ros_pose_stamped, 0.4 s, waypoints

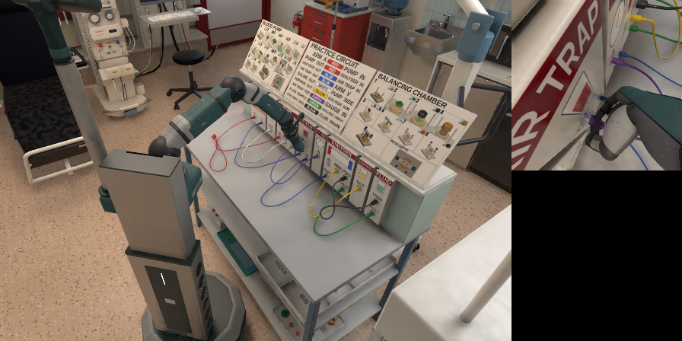R 596 -442 981, 76 8 -65, -51 -55 -66, 2, tips 18 34 106, 18 56 108, 7 46 63. Base. Camera -825 -526 1978, 75 16 -64, 21 -98 0
pose: {position: {x: 0.5959, y: -0.4419, z: 0.9812}, orientation: {x: -0.806, y: 0.416, z: -0.352, w: 0.230}}
gripper: {position: 0.0016}
thumb: {thumb_x: 0.0176, thumb_y: 0.0342, thumb_z: 0.1059}
index: {index_x: 0.0185, index_y: 0.0559, index_z: 0.1084}
middle: {middle_x: 0.0067, middle_y: 0.0456, middle_z: 0.0628}
base: {forward: 0.0000, left: 0.0000, turn_left: 0.000}

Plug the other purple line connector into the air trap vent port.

pose: {position: {x: 0.6051, y: -0.4495, z: 0.9873}, orientation: {x: -0.806, y: 0.416, z: -0.354, w: 0.230}}
gripper: {position: 0.0000}
thumb: {thumb_x: 0.0197, thumb_y: 0.0490, thumb_z: 0.0961}
index: {index_x: 0.0225, index_y: 0.0369, index_z: 0.0954}
middle: {middle_x: 0.0067, middle_y: 0.0456, middle_z: 0.0629}
